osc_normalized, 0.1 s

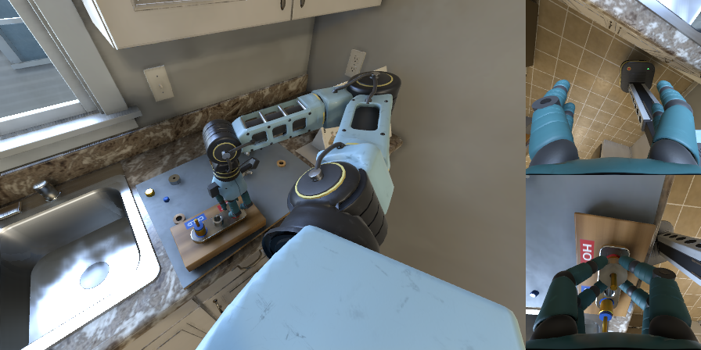R 303 -316 99, 0 0 -100, -94 34 0, 13, tips 19 -15 129, 19 15 129, -19 15 129, -19 -15 129. L 350 321 329, 0 0 -100, 0 -100 0, 112, tips 19 66 131, 19 -66 131, -19 -66 131, -19 66 131. Base. Head -63 47. Camera 88 -71 564, 31 -61 -73, -89 -45 0

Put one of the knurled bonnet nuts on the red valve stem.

[0.000, 0.000, 0.000, 0.002, 0.006, -0.328, 1.00, 0.000, 0.000, 0.000, 0.000, 0.000, 0.000, 0.000, 0.000, 0.000, 0.000, 0.000, 0.000, 0.000, 0.000, 0.000, 0.000, 0.000, 0.000, -1.00, 0.000, 0.000, 0.000, 0.000, 0.000, 0.000, 0.000, 0.000, 0.000, 0.000, 0.000, 0.000, 0.000, 0.000, 0.000, 0.000, 0.000]
